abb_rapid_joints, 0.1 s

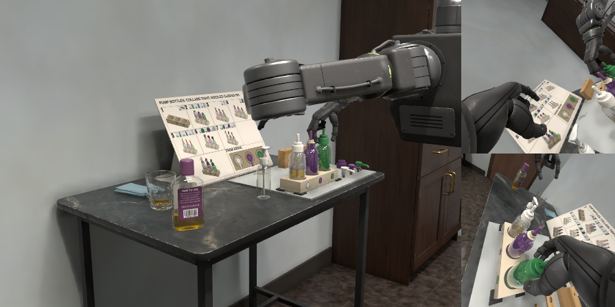R joints 112 56 -124 126 76 -37 24, 438 -131 141, -2 -3 -100, 62 79 -3, 43, tips 12 11 105, 20 67 105, 5 67 106, -8 33 53, -18 33 47. L joints 76 77 -89 134 10 -16 71, 474 140 222, 48 -43 -77, -57 52 -64, 25, tips 6 -21 104, 17 -79 105, 5 -37 53, -9 -36 47, -17 -35 42. Torso joints 653. Base. Camera -310 1153 397, 65 -73 -20, -75 -66 -1
T_ROB_R: MoveAbsJ [112.3,55.6,-124.5,126.3,76.2,-36.8,24.0], vmax, fine, tool0;
T_ROB_R: g_MoveTo 43.2;
T_ROB_R: Set_thumb [12.3,11.5,104.6];
T_ROB_R: Set_index [19.8,67.1,105.5];
T_ROB_R: Set_middle [4.8,67.4,105.5];
T_ROB_R: Set_ring [-8.2,32.9,52.6];
T_ROB_R: Set_little [-17.7,32.5,47.4];
T_ROB_L: MoveAbsJ [75.6,77.1,-89.2,134.1,10.2,-16.4,70.7], vmax, fine, tool0;
T_ROB_L: g_MoveTo 24.5;
T_ROB_L: Set_thumb [5.9,-20.8,104.1];
T_ROB_L: Set_index [17.4,-78.5,104.8];
T_ROB_L: Set_middle [5.0,-37.4,52.6];
T_ROB_L: Set_ring [-8.7,-36.0,47.1];
T_ROB_L: Set_little [-17.5,-35.0,42.4];
Set_torso [652.7];
Set_base [0.0,0.0,0.0];

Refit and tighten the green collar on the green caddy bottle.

T_ROB_R: MoveAbsJ [103.4,55.7,-114.6,114.9,112.8,-42.4,-36.2], vmax, fine, tool0;
T_ROB_R: g_MoveTo 43.4;
T_ROB_R: Set_thumb [12.3,11.7,104.6];
T_ROB_R: Set_index [19.5,67.2,105.5];
T_ROB_R: Set_middle [4.8,67.5,105.5];
T_ROB_R: Set_ring [-8.3,32.5,53.9];
T_ROB_R: Set_little [-17.2,32.2,48.7];
T_ROB_L: MoveAbsJ [75.3,77.1,-89.0,134.0,9.9,-16.3,70.9], vmax, fine, tool0;
T_ROB_L: g_MoveTo 24.6;
T_ROB_L: Set_thumb [6.0,-20.9,104.1];
T_ROB_L: Set_index [17.4,-78.4,104.8];
T_ROB_L: Set_middle [5.0,-37.4,52.5];
T_ROB_L: Set_ring [-9.0,-35.2,46.8];
T_ROB_L: Set_little [-17.9,-35.0,42.4];
Set_base [0.0,0.1,0.0];
